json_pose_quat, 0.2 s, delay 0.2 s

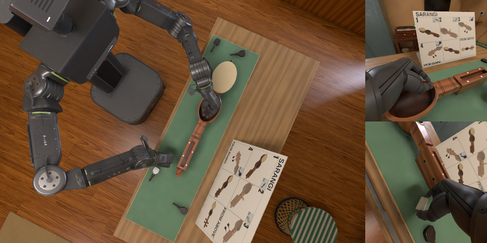R 537 -202 38, -3 -16 -99, 86 51 -11, 19, tips 12 17 104, 13 60 105, 5 37 53, -8 35 48, -18 34 44. L 587 48 123, 8 -64 -77, -99 -14 0, 0, tips 13 -32 104, 14 -47 105, 5 -37 63, -8 -34 55, -18 -33 50. Base. Camera 578 -95 1095, -6 7 -100, 84 55 -1
{"right": {"position": [0.537, -0.202, 0.038], "rotation": [0.025, 0.491, 0.867, -0.077], "gripper": 0.019, "thumb": [0.012, 0.017, 0.104], "index": [0.013, 0.060, 0.105], "middle": [0.005, 0.037, 0.053], "ring": [-0.008, 0.035, 0.048], "little": [-0.018, 0.034, 0.044]}, "left": {"position": [0.587, 0.048, 0.123], "rotation": [0.226, 0.708, -0.617, 0.257], "gripper": 0.000, "thumb": [0.013, -0.032, 0.104], "index": [0.014, -0.047, 0.105], "middle": [0.005, -0.037, 0.063], "ring": [-0.008, -0.034, 0.055], "little": [-0.018, -0.033, 0.050]}, "base": [0.000, 0.000, 0.000]}

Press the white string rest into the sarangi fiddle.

{"right": {"position": [0.534, -0.206, 0.035], "rotation": [-0.206, 0.442, 0.870, 0.073], "gripper": 0.004, "thumb": [0.014, 0.031, 0.101], "index": [0.015, 0.046, 0.102], "middle": [0.005, 0.038, 0.053], "ring": [-0.008, 0.035, 0.047]}, "left": {"position": [0.588, 0.048, 0.123], "index": [0.013, -0.047, 0.105]}}
